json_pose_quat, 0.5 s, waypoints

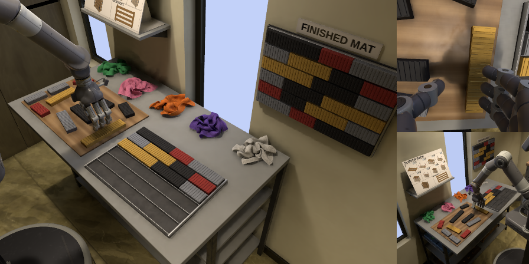R 522 151 76, 2 -8 -100, 22 -97 8, 60, tips 0 -43 176, 30 40 178, 0 41 178, -30 41 178. Base. Camera 292 -976 955, 42 62 -66, 83 -55 1
{"arm": {"position": [0.522, 0.151, 0.076], "rotation": [0.041, 0.993, 0.111, 0.006], "gripper": 0.060, "thumb": [0.000, -0.043, 0.176], "index": [0.030, 0.040, 0.178], "middle": [0.000, 0.041, 0.178], "ring": [-0.030, 0.041, 0.178]}, "base": [0.000, 0.000, 0.000]}

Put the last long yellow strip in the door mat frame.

{"arm": {"position": [0.553, 0.120, 0.075], "thumb": [0.000, -0.042, 0.176]}}
